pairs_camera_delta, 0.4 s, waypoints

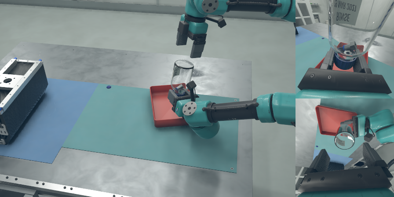R 140 -174 1190, -13 83 54, 42 54 -73, 88. L 111 -15 1297, -42 -54 73, 90 -13 42, 46. Camera 881, -4 -79 -61

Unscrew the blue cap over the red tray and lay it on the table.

R: position x=-15 y=+65 z=+46 rotation rx=-1.4 ry=+2.2 rz=-0.3 | L: position x=+0 y=-1 z=+0 grip=-10
